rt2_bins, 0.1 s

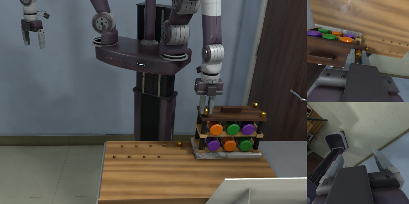R 213 -512 317, 0 0 -100, 0 -100 0, 94. L 271 423 225, -1 0 -100, 52 -85 -1, 21. Base. Camera 1273 692 752, -80 -40 -44, -46 89 4

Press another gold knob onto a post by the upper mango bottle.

0 128 128 128 128 128 128 0 128 128 126 128 128 128 255 128 128 128
